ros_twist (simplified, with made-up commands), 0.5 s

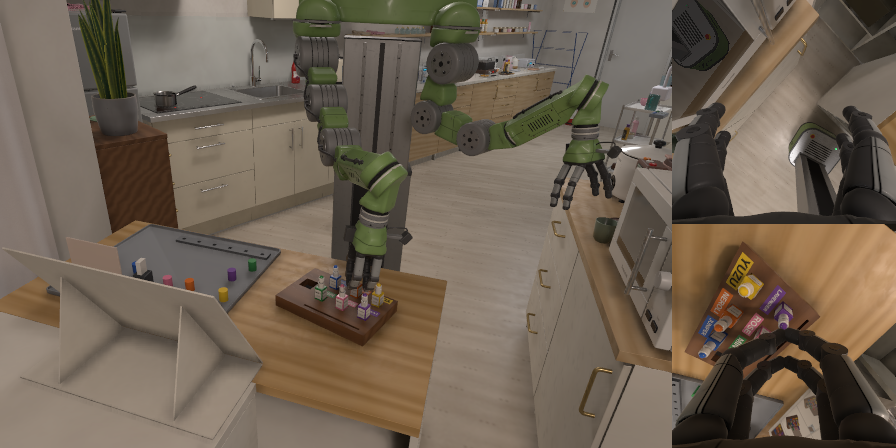R 644 -46 123, 2 -14 -99, 98 19 -1, 0, tips 18 -4 146, 18 7 147, -18 5 146, -18 -5 146. L 391 510 253, 15 15 -98, 46 -89 -6, 126, tips 18 74 147, 18 -74 147, -18 -74 147, -18 74 147. Base. Camera 1491 -75 672, -90 -3 -43, -5 100 4

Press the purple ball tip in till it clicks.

right_twist: {linear: {x: -0.002, y: -0.002, z: -0.041}, angular: {x: -0.01, y: -0.01, z: 0.02}}
right_gripper: {position: 0.000}
right_thumb: {thumb_x: 0.000, thumb_y: 0.009, thumb_z: -0.007}
right_index: {index_x: 0.000, index_y: -0.012, index_z: -0.010}
right_middle: {middle_x: 0.000, middle_y: -0.012, middle_z: -0.008}
right_ring: {ring_x: 0.000, ring_y: 0.013, ring_z: -0.008}
left_twist: {linear: {x: 0.000, y: 0.000, z: 0.000}, angular: {x: 0.00, y: 0.00, z: 0.00}}
left_gripper: {position: 0.126}
left_thumb: {thumb_x: 0.000, thumb_y: 0.000, thumb_z: 0.000}
left_index: {index_x: 0.000, index_y: 0.000, index_z: 0.000}
left_middle: {middle_x: 0.000, middle_y: 0.000, middle_z: 0.000}
left_ring: {ring_x: 0.000, ring_y: 0.000, ring_z: 0.000}
cmd_vel: {linear: {x: 0.000, y: 0.000}, angular: {z: 0.000}}
